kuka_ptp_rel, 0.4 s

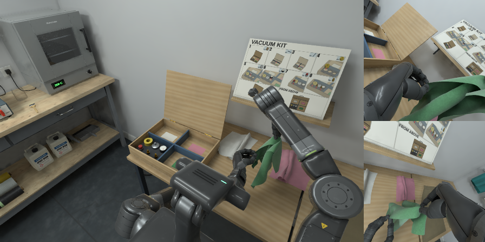R joints 136 7 -93 59 83 -106 79, 585 -66 365, -1 0 -100, 82 -57 0, 0, tips 14 39 126, 16 52 126, 7 45 63, -10 43 56, -22 42 51. L joints 60 6 -55 116 -29 -99 137, 572 2 227, 88 -46 -14, -47 -89 0, 0, tips 16 -43 122, 21 -57 124, 4 -58 124, -12 -57 122, -27 -58 109. Torso joints 187. Base. Camera -95 -133 903, 62 50 -60, 59 -81 -6

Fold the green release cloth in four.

R: GRIP(0.2)
L: PTP_REL {A1 -2.32, A2 2.47, A3 -1.34, A4 0.40, A5 -0.87, A6 1.95, A7 2.55}
L: GRIP(7.7)
L: SET_thumb({thumb_x -1.5, thumb_y 11.1, thumb_z 3.1})
L: SET_index({index_x 0.2, index_y -6.2, index_z 2.0})
L: SET_middle({middle_x 0.0, middle_y -2.1, middle_z 1.0})
L: SET_ring({ring_x 0.0, ring_y -5.4, ring_z 0.0})
L: SET_little({little_x -0.1, little_y -6.0, little_z 0.0})
